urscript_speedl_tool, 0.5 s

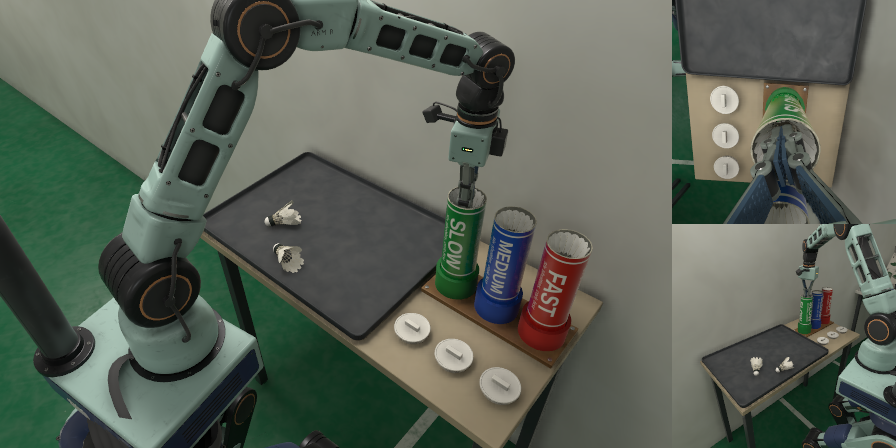R 199 620 742, 0 100 0, 41 0 91, 0. Camera 845, -4 66 75, 100 6 0

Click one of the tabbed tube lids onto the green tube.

speedl(in_tool([-0.002, 0.001, -0.030, 0.00, 0.00, 0.00]), a=5)
rq_move(250)
